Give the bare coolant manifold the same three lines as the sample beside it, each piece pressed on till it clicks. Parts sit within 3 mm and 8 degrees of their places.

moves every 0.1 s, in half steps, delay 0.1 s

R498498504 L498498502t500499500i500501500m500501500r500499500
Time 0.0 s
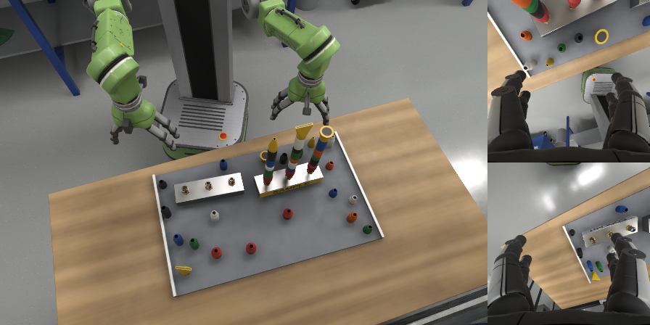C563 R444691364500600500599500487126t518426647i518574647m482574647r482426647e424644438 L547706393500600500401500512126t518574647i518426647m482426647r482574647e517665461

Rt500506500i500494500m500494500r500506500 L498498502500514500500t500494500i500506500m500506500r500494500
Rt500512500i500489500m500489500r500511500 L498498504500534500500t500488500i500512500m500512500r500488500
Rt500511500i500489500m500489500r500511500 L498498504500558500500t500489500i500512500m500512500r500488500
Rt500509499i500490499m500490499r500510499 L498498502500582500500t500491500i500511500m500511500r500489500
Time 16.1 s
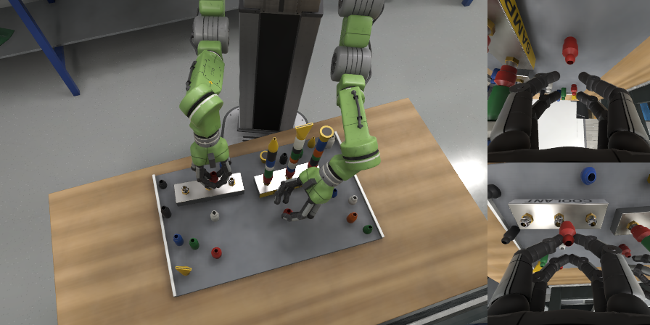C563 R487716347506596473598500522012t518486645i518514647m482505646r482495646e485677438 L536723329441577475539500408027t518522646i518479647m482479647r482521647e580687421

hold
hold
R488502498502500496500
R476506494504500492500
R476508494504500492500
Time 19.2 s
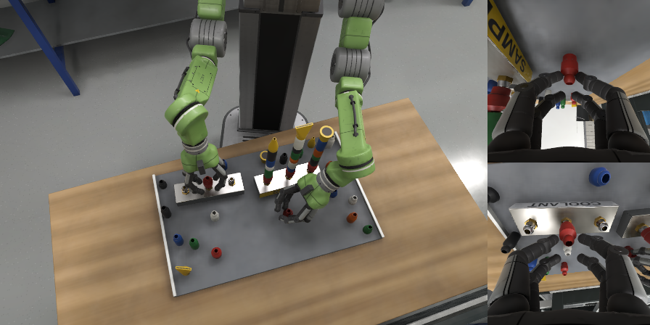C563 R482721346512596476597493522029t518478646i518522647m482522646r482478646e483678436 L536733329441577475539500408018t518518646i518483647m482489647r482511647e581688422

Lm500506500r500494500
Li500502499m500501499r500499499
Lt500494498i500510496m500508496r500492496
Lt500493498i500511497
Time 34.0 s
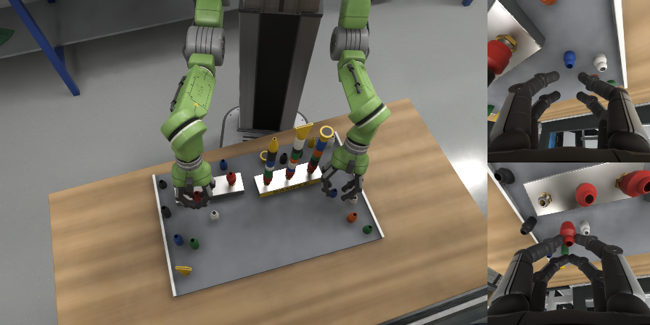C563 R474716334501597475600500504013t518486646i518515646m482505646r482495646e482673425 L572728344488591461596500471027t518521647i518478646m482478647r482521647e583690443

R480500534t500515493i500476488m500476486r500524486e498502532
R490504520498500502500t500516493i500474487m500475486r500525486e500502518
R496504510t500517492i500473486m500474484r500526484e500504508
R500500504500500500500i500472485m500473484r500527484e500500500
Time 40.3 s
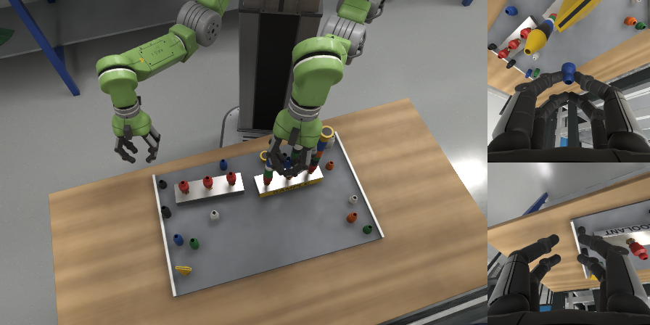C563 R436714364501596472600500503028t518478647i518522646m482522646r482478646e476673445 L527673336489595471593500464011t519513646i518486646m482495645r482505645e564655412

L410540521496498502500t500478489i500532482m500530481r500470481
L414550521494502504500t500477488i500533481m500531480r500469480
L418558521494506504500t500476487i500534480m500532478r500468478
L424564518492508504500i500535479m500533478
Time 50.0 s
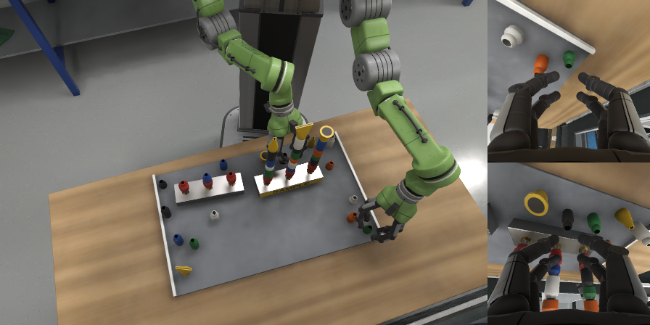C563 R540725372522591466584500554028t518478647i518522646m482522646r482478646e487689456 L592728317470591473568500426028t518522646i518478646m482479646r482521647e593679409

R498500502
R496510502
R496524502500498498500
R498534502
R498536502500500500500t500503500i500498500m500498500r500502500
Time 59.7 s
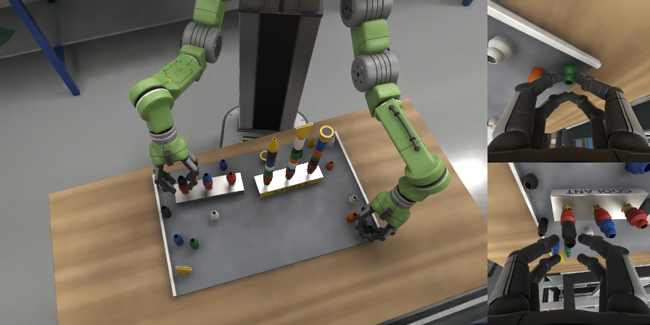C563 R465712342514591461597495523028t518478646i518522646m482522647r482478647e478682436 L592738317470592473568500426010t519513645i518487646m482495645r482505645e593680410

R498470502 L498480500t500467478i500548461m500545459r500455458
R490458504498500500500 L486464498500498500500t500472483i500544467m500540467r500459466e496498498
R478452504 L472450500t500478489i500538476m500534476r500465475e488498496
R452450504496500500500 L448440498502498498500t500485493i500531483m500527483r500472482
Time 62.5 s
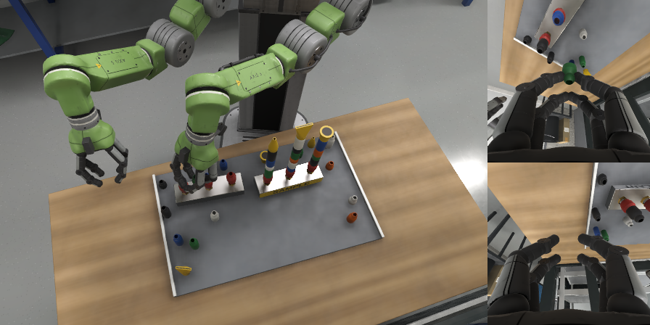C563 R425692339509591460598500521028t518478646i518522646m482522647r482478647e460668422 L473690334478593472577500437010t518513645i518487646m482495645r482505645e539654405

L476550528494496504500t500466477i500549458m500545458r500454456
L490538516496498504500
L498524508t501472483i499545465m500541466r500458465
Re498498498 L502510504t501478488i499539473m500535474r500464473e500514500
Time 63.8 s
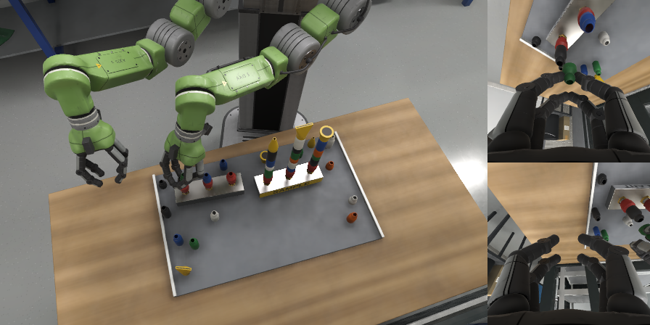C563 R425692339509591460598500521028t518478646i518522646m482522647r482478647e460668422 L466702340475591468579500439010t518514646i518487646m482495645r482505646e538662411

hold
L504498502
Li499526486
L502500502500498500500i499526486
L492502508502498498500i499526486
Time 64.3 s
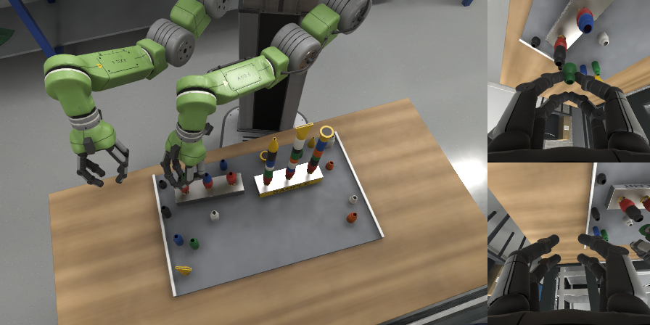C563 R426692339509591460598500521028t518478646i518522646m482522647r482478647e460668422 L467702340475591468579500439010t518514646i518487646m482495645r482505646e538662411

L482506514502500496500i499526486
L482508514502500496500i499526486
L488510512502500498500i499526486
L494510506i498526486
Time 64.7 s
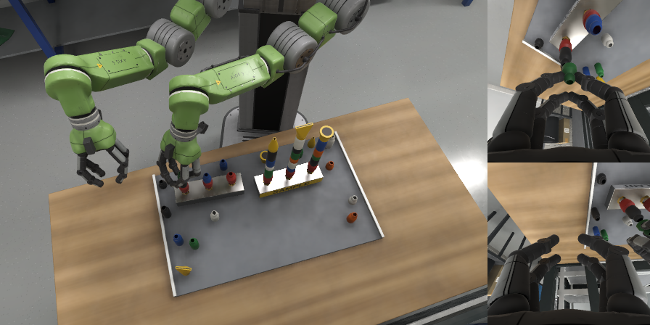C563 R426692339509591460598500521028t518478646i518522646m482522647r482478647e460668422 L463704342478593469580499440010t518514646i518487646m482495645r482505646e535660411

R504496502 L500510504i498526486
L504512502i498526486
L506518502i498526486
L506520502i498526486
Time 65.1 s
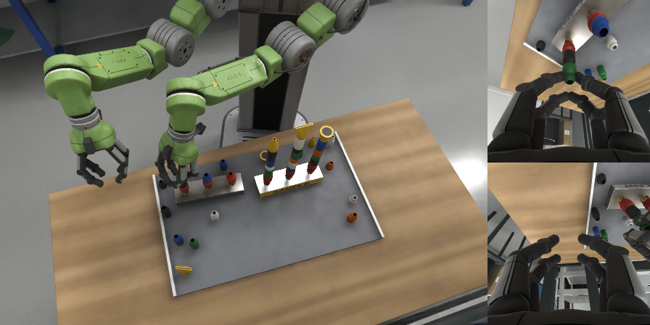C563 R426692339509591460598500521028t518478646i518522646m482522647r482478647e460668422 L463707343478593470580499440010t518514646i518487646m482495645r482505646e535661411

L506520504t500482492i498529484m500526484r500472483
L506526504t500478489i498534480m500531479r500467478
L508532504t501475486i498538475m500535474r500463473
L508532502t500471482i500542470m500539468r500459467
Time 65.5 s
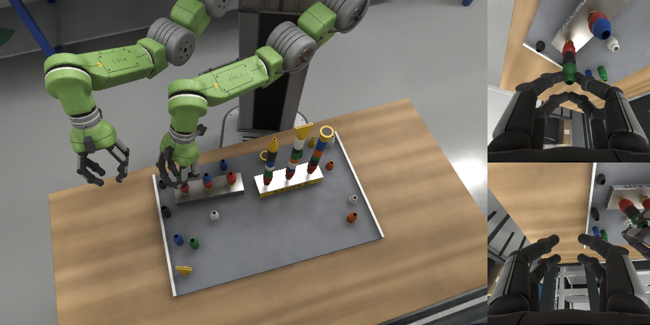C563 R426692339509591460598500521028t518478646i518522646m482522647r482478647e460668422 L463707343477592469580499440010t518513645i518487646m482495645r482505646e536661411

Lt500468479i500546465m500543463r500456461
Lt500466477i500549460m500545458r500454456
hold
L508528502t501472483i500543470m500539468r500460467
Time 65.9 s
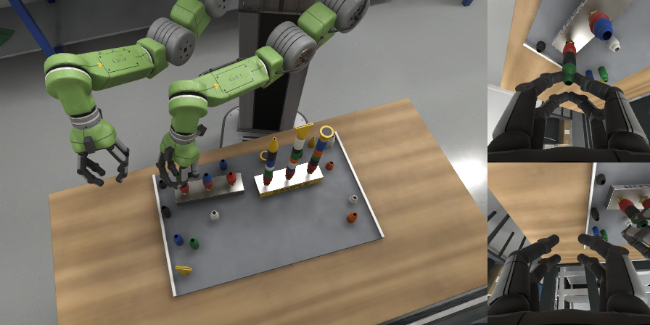C563 R426692339509591460598500521028t518478646i518522646m482522647r482478647e460668421 L462708343477592469580500440009t517512644i518486646m482496645r482505645e536661411

L506514502t500489495i500519492m500517491r500482491
L504500500t500501500i500500501m500500501r500500501
L502498500t500502500i500499500m500499500r500501500
L502498502t500501500i500498500m500499499r500501499
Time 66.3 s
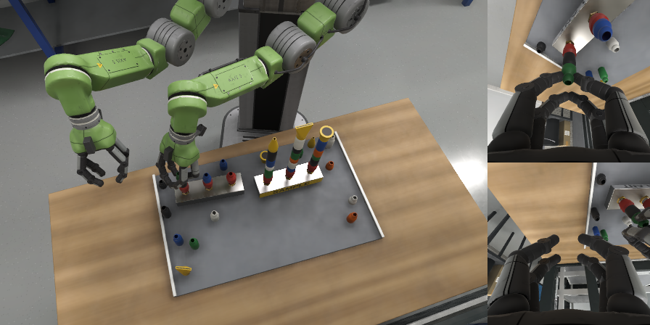C563 R426692339509591460598500521028t518478646i518522646m482522647r482478647e460668421 L462707343478593470580500440011t517513644i518486646m482495645r482506646e535661411

Lt500501500i500498500m500499499r500501499
Lt500505500i500495500m500495499r500505499
L502498502500500500500t501510501i500492500m500487501r500513500
L502498502t501509501m500487501r500513500
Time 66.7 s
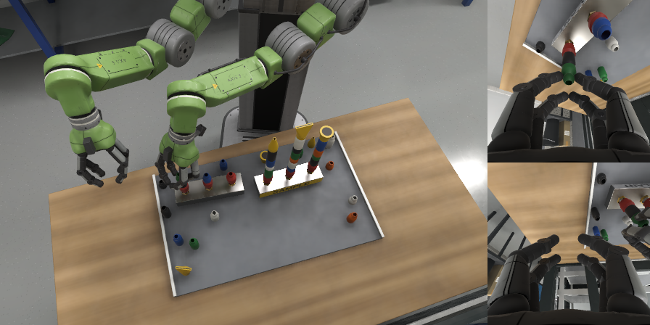C563 R426692339509591460598500521028t518478646i518522646m482522647r482478647e460668422 L462707343478593470580499440019t518517645i518482646m482491645r482510646e535661411

Lt501504502i500497501r500510501
Lt500499501m500495501
L502494502
L502488502i500501500
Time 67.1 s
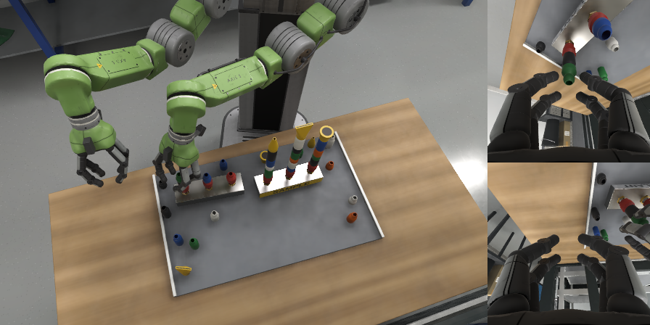C563 R426692339509591460598500521028t518478646i518522646m482522647r482478647e460668422 L462707343478593470580499440030t518523646i518477647m482480646r482521646e535661411

L502480502m500499500
L504474502
L510456498
L518438492502502498500
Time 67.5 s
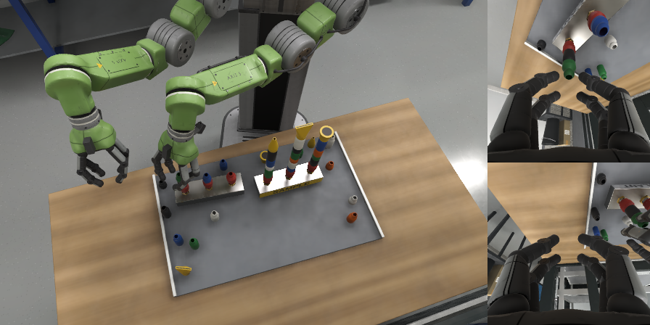C563 R426692339509591460598500521028t518478646i518522646m482522647r482478647e460668422 L462704343478593470580499440028t518522646i518478647m482478647r482521646e535659411

R510500500 L538428482504502498500
R520504496502500500500 L560430474506500496500
R536514488504504502500 L580440468506498496500
R552522482504508502500 L592454463506498494500
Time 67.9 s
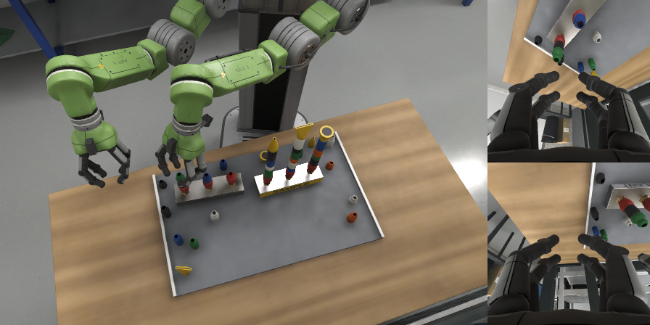C563 R427693338509591460598499521028t518478646i518522646m482522647r482478647e461668421 L470690339479594472579499439028t518522646i518478647m482478646r482521646e537654407

R568528480504516502500 L602470465508496494500
R578534478506524500500 L606478469508494496500
R586538477506528500500 L608490473506492496500
R590540479504530500500 L608498477506492494500
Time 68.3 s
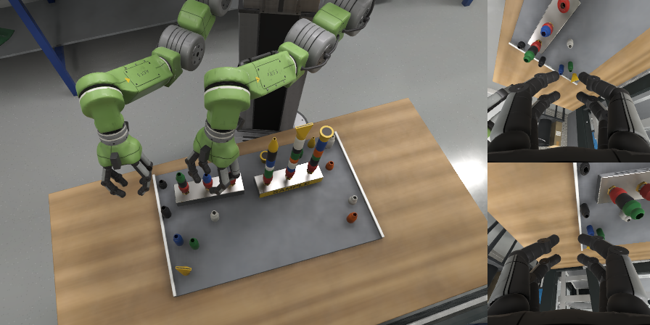C563 R443700333503593464600499506028t518478646i518522646m482522647r482478647e470673420 L493682330483596476581500442028t518522646i518478647m482478646r482521646e548652403

R590540481504532500500 L608508481506492496500
R590542483504532500500e522508496 L608514485504490496500e548520496
R592544485504530500500e522500498 L610520487504490496500e548526500
R590544487504526500500e538512492 L610524491504492498500e526512498
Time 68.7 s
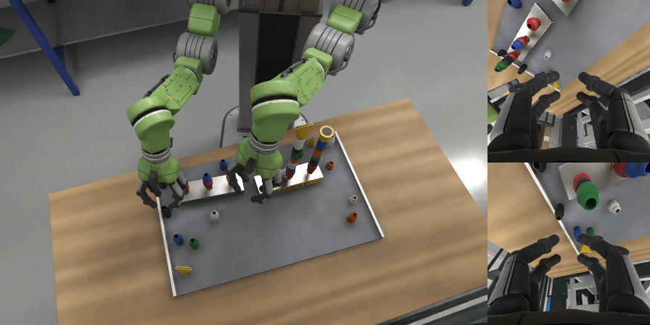C563 R462710328495595468599500483028t518478646i518522646m482522647r482478647e479676420 L516684326487597478585499448028t518522646i518478647m482478646r482521646e559655402

R586544489504520498500e520510492 L606530493502492498500e548528508
R580544492504516498500 L604536495500492500500
R566538494 L602540497500492500500
R550536498502500498500 L600544501
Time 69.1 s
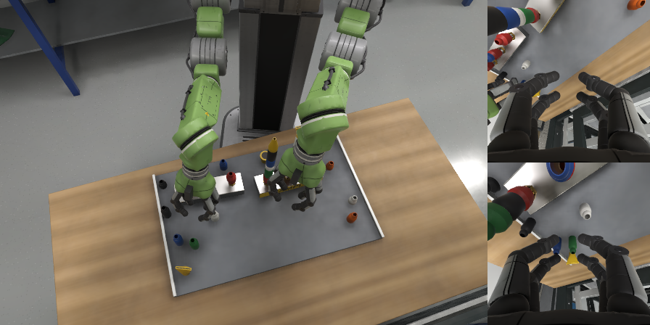C563 R479720325491596472595500469028t518478646i518522646m482522647r482478647e486678418 L539691324488597479588500452028t518522646i518478647m482478646r482521646e570662405

R532526500 L598548501500496498500
R516516502502498498500 L596550501498496500500
R506508502 L592556503498496500500
R502500502500498500500 L590560503498498500500
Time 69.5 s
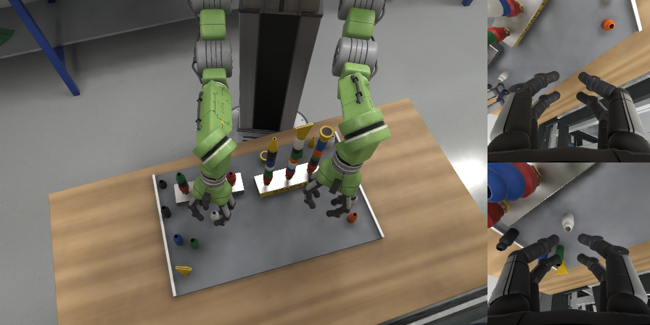C563 R485725325492596474595500470028t518478646i518522646m482522647r482478647e487678417 L560702324489597478589500455028t518522646i518478647m482478646r482521646e578670410

R500498502 L584564503
L578568504496500500500
L564564504
L548556504496500500500
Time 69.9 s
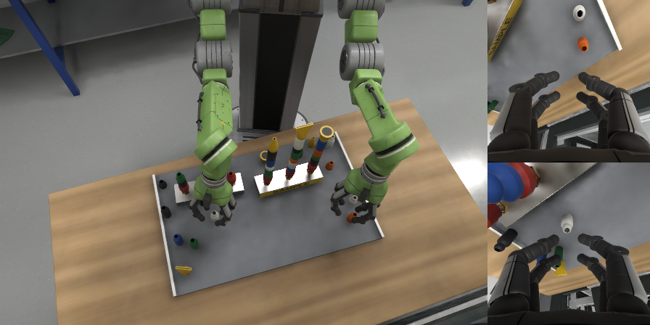C563 R486725325492596474596500470028t518478646i518522646m482522647r482478647e487678417 L576715324488597477589500455028t518522646i518478647m482478646r482521646e583675413

L526542504
L512528504498500500500
L502512502
L500502502
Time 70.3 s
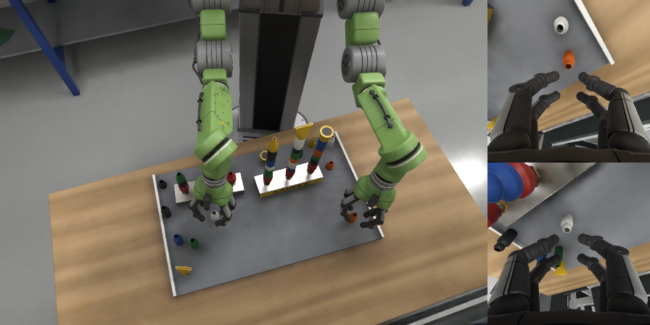C563 R486725325492596474596500470028t518478646i518522646m482522647r482478647e487678417 L583725324487596476589500455028t518522646i518478647m482478646r482521646e586679415

hold
hold
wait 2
R498500502 L496498502
R496500502
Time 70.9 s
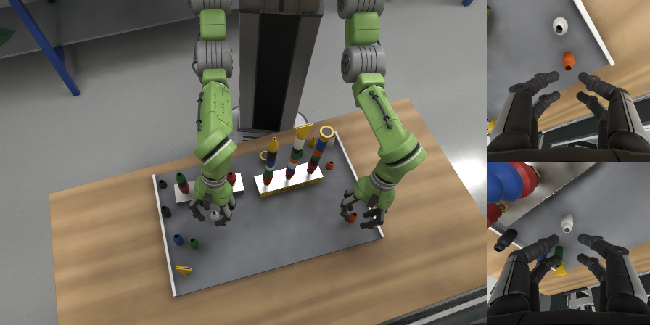C563 R486725325492596474596500470028t518478646i518522646m482522647r482478647e487678417 L583725324488596475589500455028t518522646i518478647m482478646r482521646e586679416

hold
hold
hold
R500510502
R498524502
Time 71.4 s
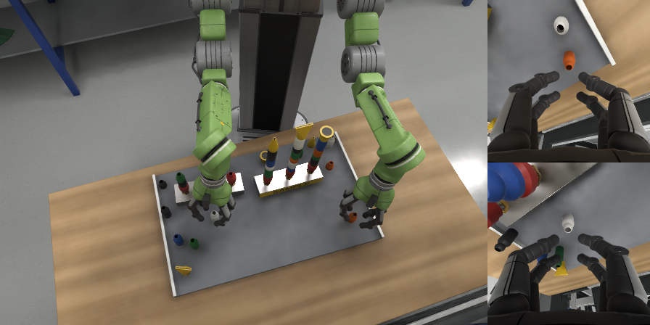C563 R485725325492596474596500470028t518478646i518522646m482522647r482478647e487679418 L583725324488596475589500455028t518522646i518478647m482478646r482521646e586679416

R498534502
R498536502t500502500i500497500m500497500r500503500
R498530504t500504500i500495500m500495500r500505500
R500518504
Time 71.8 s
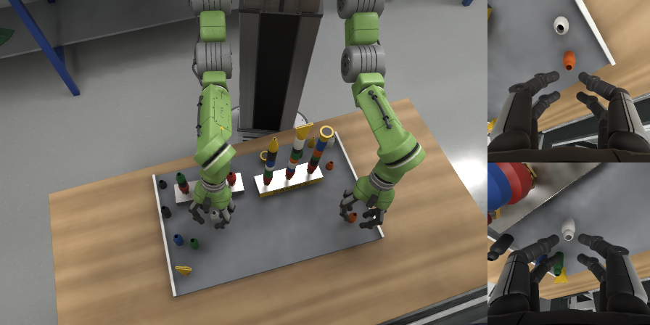C563 R485733325492596474596500470026t518479646i518521646m482521647r482479647e487681418 L583725324488596475589500455028t518522646i518478647m482478646r482521646e586679416

R500508504t500504500i500495500m500495500r500505500
R500502502t500504500i500495500m500495500r500505500
Rt500504500i500495500m500495500r500505500
Rt500501500i500501500m500495500r500505500
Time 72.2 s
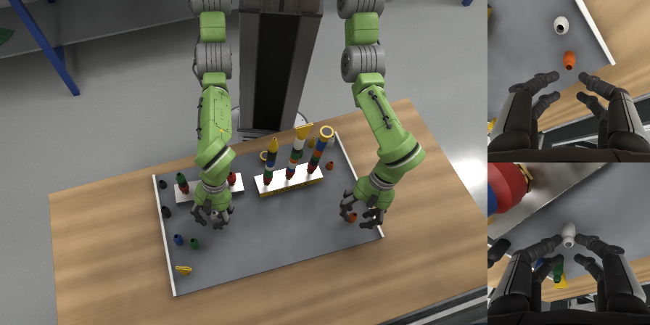C563 R485735325492596474596500470016t518484646i518516647m482515647r482485647e487681418 L583725324488596475589500455028t518522646i518478647m482478646r482521646e586679416

Rt500499500i500501500m500495500r500505500
Rm500495500r500505500
Rm500495500r500505500
Rm500495500r500505500
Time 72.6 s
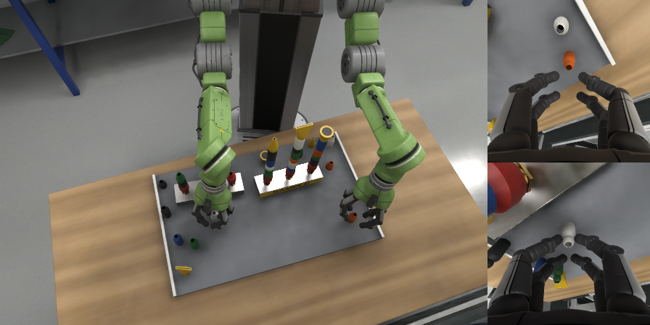C563 R485735325492596474596500470018t518483646i518517647m482509647r482491647e487681418 L583725324488596475589500455028t518522646i518478647m482478646r482521646e586679415

Rt500506498i500490496m500492496r500508496
hold
Rt500506498m500493496r500507496
R500490502i500493498
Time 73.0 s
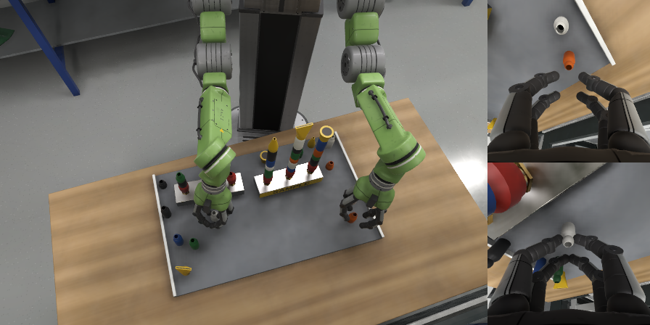C563 R485735325492596474596500470013t518485646i518514646m482506646r482494645e487681418 L583725324488596475589500455028t518522646i518478647m482478646r482521646e586679416

R498478502
R496460504498496500500t500506498i500492498m500492497r500507497
R494444506498492500500i500491497m500491496r500509496
R488426510500486500500t500507498i500490497m500490496r500510496
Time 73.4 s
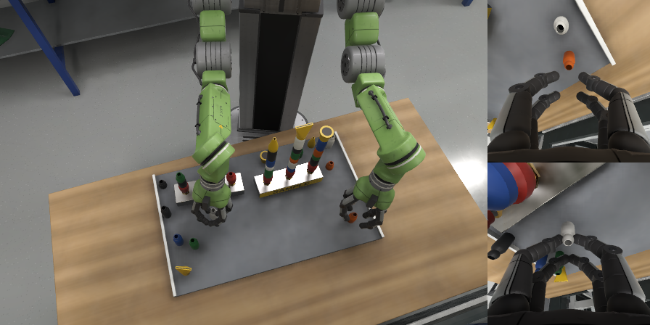C563 R484729325492596473596500472012t518486646i518513646m482506646r482494645e487680419 L583725324488596475589500455028t518522646i518478647m482478646r482521646e586679416

R480416518500480500500t500508497i500489496m500489495r500511495
R476410530502476500500t500510496i500488495m500487494r500513494
R474412544504474500500i500486494m500486493r500514493
R476424556504476500500t500511496i500485494m500485493r500515493
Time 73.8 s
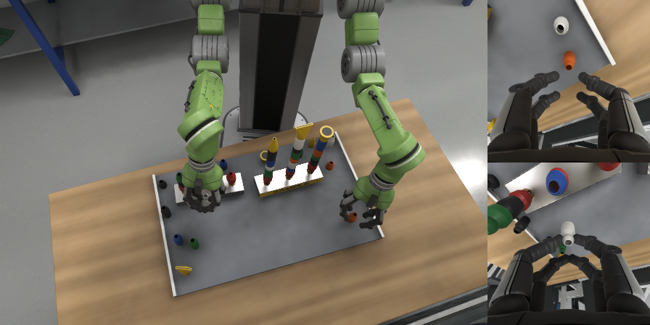C563 R480708331497596472599500490011t518486646i518513646m482505645r482494645e484675421 L583725324488596475589500455028t518522646i518478647m482478646r482521646e586679415

R480442562504480500500t500512495i500483493m500484492r500517492
R486466560502484500500t500513494i500482492m500482491r500518491
R492488552500488500500t500514494i500481491m500481490r500519490
R496504534500492500500i500479490m500480489r500520489
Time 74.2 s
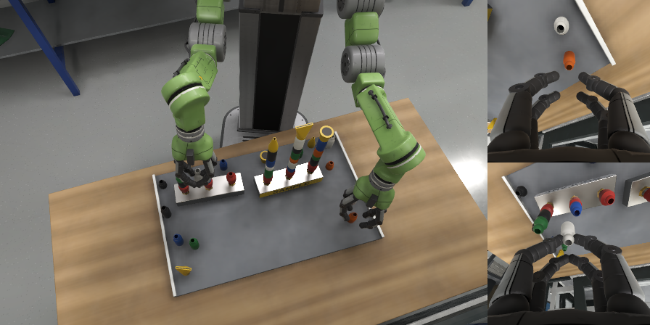C563 R477700343501596472600500503010t518487646i518513646m482505645r482495645e483674430 L583725324488596475589500455028t518522646i518478647m482478646r482521646e586679415

R498510516500494500500t500515493m500479488r500521488
R498510506t500516493i500477489m500478488r500522488
R498504504502500500500t501517492i500476488m500477486r500523486
R500498502i500475487m500476486r500524486
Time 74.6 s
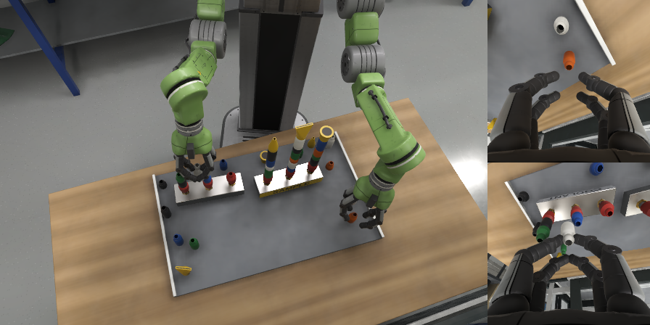C563 R477702345502596472600500505010t518487646i518513646m482505645r482495645e483675432 L583725324488596475589500455028t518522646i518478647m482478646r482521646e586679415

Rt500518491i500474486m500475485r500525485
hold
Ri500474487
hold
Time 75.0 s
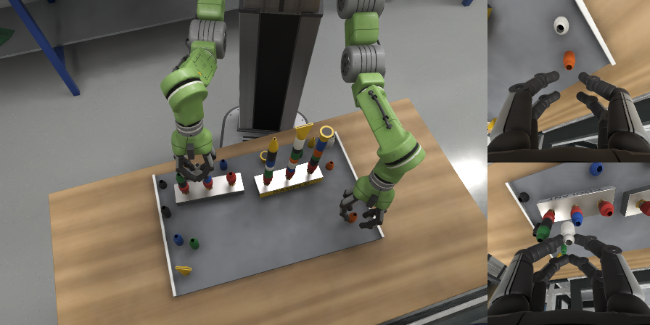C563 R477702345502596473600500505010t518487646i518513646m482505645r482495645e483675432 L583725324488596475589500455028t518522646i518478647m482478646r482521646e586679415

hold
R512504502504500498500
R522508500508500494500
R522510498508500494500
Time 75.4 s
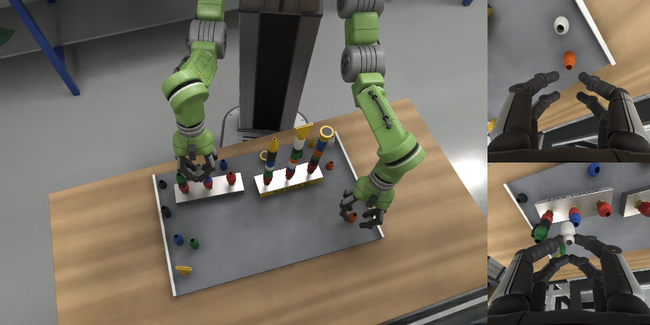C563 R479703345503597476600498505010t518487646i518513646m482505645r482495645e483674431 L583725324488596475589500455028t518522646i518478647m482478646r482521646e586679415

R516512500506500496500
R508512502504500498500
R502512502
R500514502
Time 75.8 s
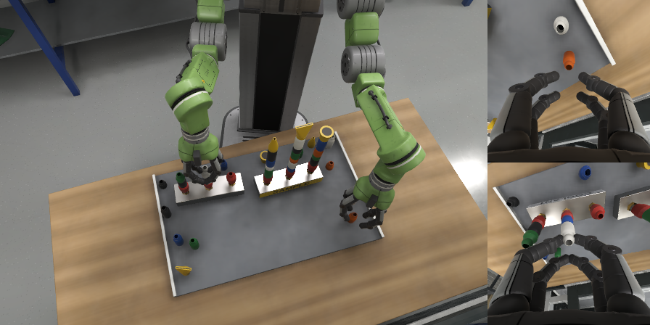C563 R481706345505598479600496505010t518487645i518513646m482505645r482495645e483674429 L583725324488596475589500455028t518522646i518478647m482478646r482521646e586679415

R500514504
R498514504
R498516504
R498520504t501521490i500468483m500470481r500530481
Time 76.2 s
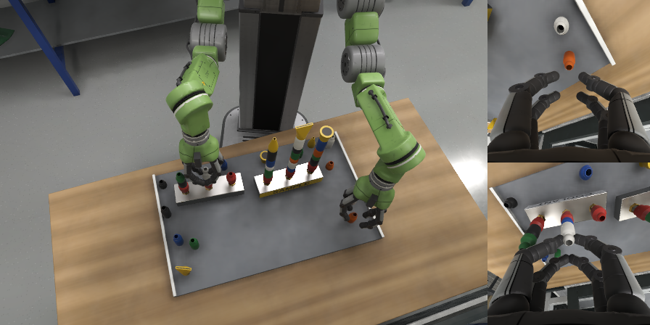C563 R482708345505597478600496505010t518488645i518513646m482505645r482495645e483676430 L583725324488596475589500455028t518522646i518478647m482478646r482521646e586679415

R498522502t501524487i500463478m500466476r500534476
R496522502t501527484i500459472m500462470r500538470
Rt501530481i500455468m500458466r500541466
Rt500530481i500455467m500458465r500542465
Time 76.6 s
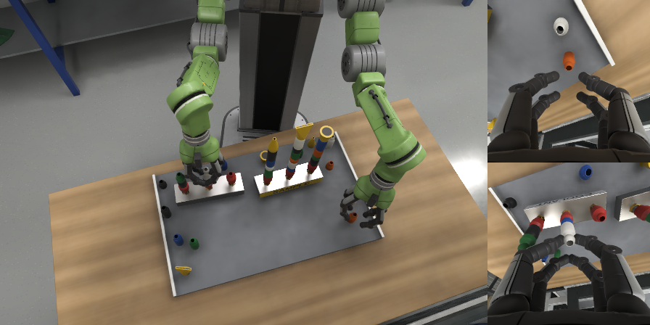C563 R482708345505597478600495505009t518489644i518514646m482505645r482495645e483676430 L583725324488596475589500455028t518522646i518478647m482478646r482521646e586679415

R496520504500500500500t500531480i500454465m500457464r500542464
Ri500453464m500457463r500543463
R496518504t501525486i500461475m500464474r500536474 L498500500
R498508502t500509496i500485494m500486493r500514493 L498510500500502500500
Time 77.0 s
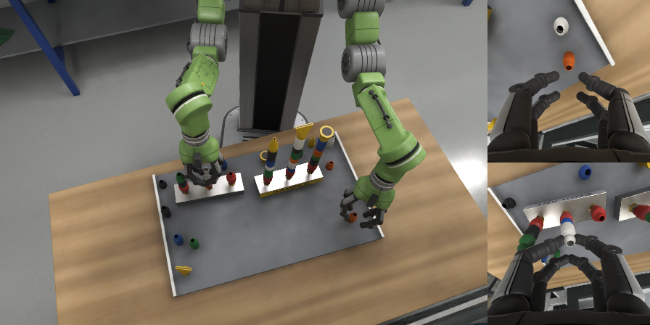C563 R482708345506597478600495505009t518489644i518514646m482504645r482495645e483676430 L583725324488596475589500455028t518522646i518478647m482478646r482521646e586679415

R500498502t500499500i500500501m500501500r500500501 L498524500
R500498500t500498500i500501500m500501500r500499500 L498534500
R500498502t500499500i500502500m500501500r500499500 L498534502t500498500i500503500m500503500r500497500
Rt500499500i500502500m500501499r500498499 L500528504t500495500i500506500m500505500r500495500
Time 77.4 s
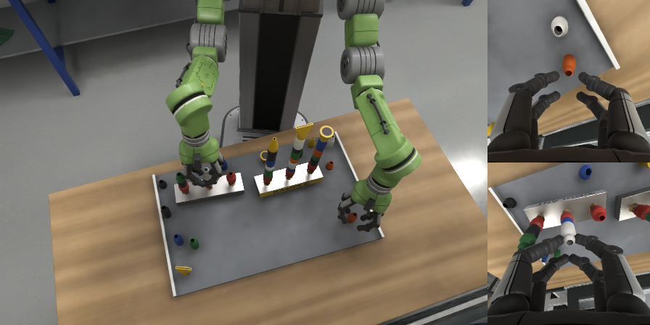C563 R482708345506598479600495505013t518486645i518516646m482507646r482493646e483676429 L582731324487596476589500454028t518522646i518478647m482478646r482521646e586681415

Rt500494501i500505500m500506500r500493500 L500518504
Rt500489501i500508500m500513500r500487500 L500510504t500495500i500506500m500505500r500495500
Rt501490501i500506500m500513501r500487501 Lt500495500i500506500m500505500r500495500
Rt501496501i500502500 Lt500498500i500503500m500505500r500495500
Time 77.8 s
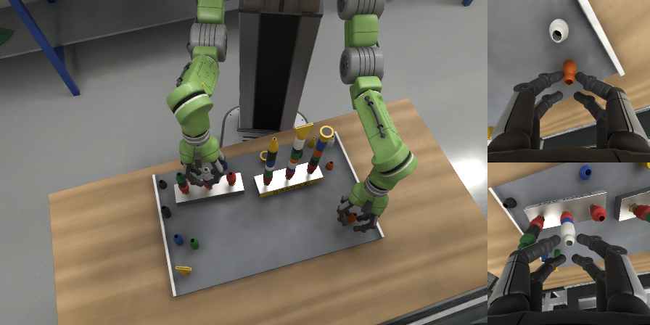C563 R482708345506598479600495505030t518477646i518522646m482517646r482483646e483676430 L583735324487596475589500454016t518516647i518484647m482484647r482515647e586682416

Rt500501500 Lt500501500i500500499m500505500r500495500
Rt500503500 Lm500505500r500495500
Rt500502500m500501500 Lm500505500r500495500
Lm500505500r500495500
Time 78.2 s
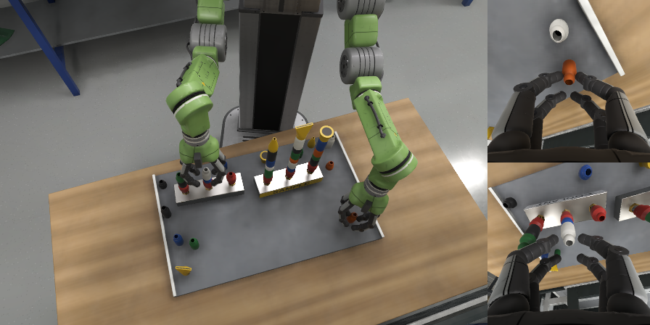C563 R482708345506598479600495505028t518478646i518522646m482521646r482479646e483676430 L583735324487596476589500454018t518517647i518483647m482490647r482509647e586682416

Lm500505500r500495500
Lt500492498i500510497m500510496r500490496
Lt500480491i500528487m500526484r500474484
R500496502 L500496502t500480490i500528486m500526483r500474483
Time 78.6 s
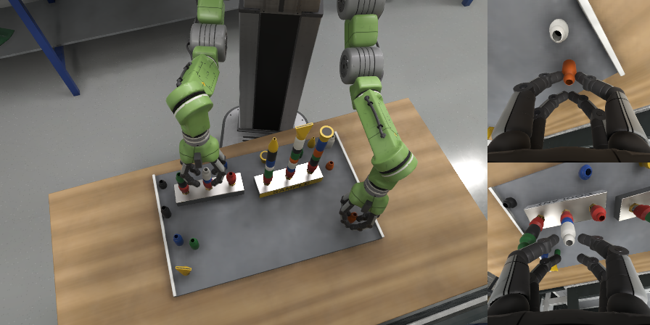C563 R482708345505598479600495505028t518478646i518522646m482522646r482479646e483676430 L583735324487596475589500454012t518514646i518486646m482494646r482505646e586682416

R500484502 L500490502t500487494i500520491m500519489r500481489
R498470500 L498480502t500486494i500521490m500520489r500480489
R488466500500498500500 L490462500500502500500t500485494i500523489m500521488r500479488
R476466498500494500500 L480444500t500484493m500523487r500477487
